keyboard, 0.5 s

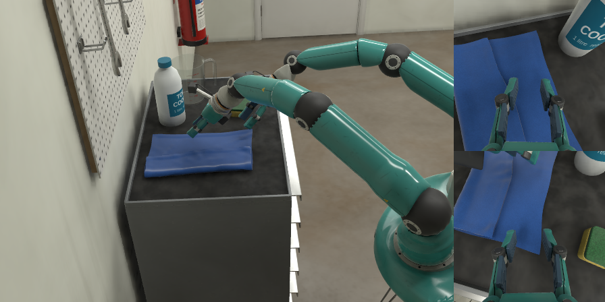R 11 926 1393, -66 73 -18, -26 0 96, 42. L -147 913 1340, -62 75 25, 32 -5 94, 37. Camera 1945, -3 60 80, 100 6 0

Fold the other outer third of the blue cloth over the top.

R> f10 s1 l1 L> a73 f23 w35 i4 e9 j13 z5
